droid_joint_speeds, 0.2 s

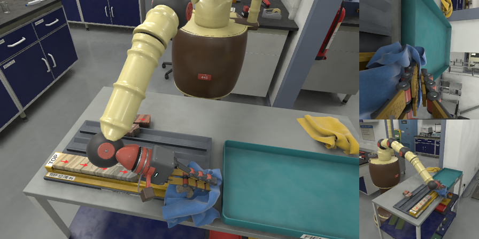R joints 14 79 15 31 56 91 139, 777 48 72, -12 89 -44, -6 44 90, 3. Torso joints 271. Base. Camera 1110 5 583, -74 -9 -67, -15 99 3

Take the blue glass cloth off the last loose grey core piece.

[-0.01, 0.00, 0.01, 0.01, 0.01, -0.02, -0.01, 1.00, 0.000, 0.000, 0.000, 0.00]
